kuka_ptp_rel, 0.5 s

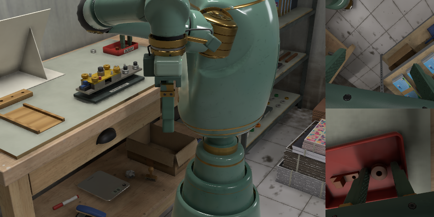R joints 86 84 -95 71 -111 88 -4, 390 -642 30, 1 1 -100, -58 -82 -1, 38. L joints 112 15 67 111 24 128 3, 184 577 276, 0 0 -100, 0 100 0, 110. Torso joints 331. Base. Camera 181 1317 638, 2 -90 -43, -100 -1 -1

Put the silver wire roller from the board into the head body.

R: PTP_REL {A1 3.96, A2 -1.39, A3 2.52, A4 -0.31, A5 -5.30, A6 8.09, A7 1.63}
R: GRIP(36.8)
L: PTP_REL {A1 -0.05, A2 0.02, A3 0.04, A4 -0.06, A5 0.04, A6 0.02, A7 0.04}
